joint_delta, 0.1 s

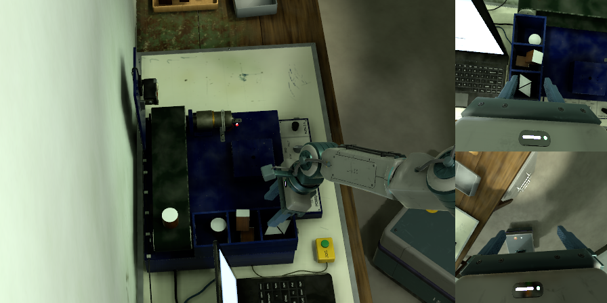R joints 48 0 68 0 -116 0, 724 -239 1111, 0 0 -100, 0 -100 0, 110. L joints -42 77 96 39 -39 77, 357 686 931, 30 30 -91, 71 -70 0, 56. Torso joints 943. Camera -93 1339 2386, 36 -41 -84, -75 -66 0

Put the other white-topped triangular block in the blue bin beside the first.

L513534525547472489509
